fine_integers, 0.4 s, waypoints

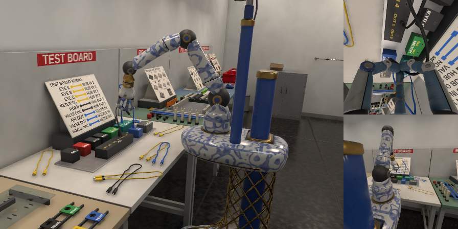R 562 54 193, 20 -22 -95, 94 -23 25, 2, tips 0 -10 130, 6 1 134, -10 3 133. Base. Camera -202 1513 597, 31 -92 -25, -94 -33 5
56214,5447,19314,22490,17282,351,235,0,-995,13039,650,68,13431,-1049,345,13321,0,0,0

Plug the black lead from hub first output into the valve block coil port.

60150,7083,19254,24100,13743,1924,171,0,-98,12443,-1399,-805,11588,835,-471,11697,-1,3,1
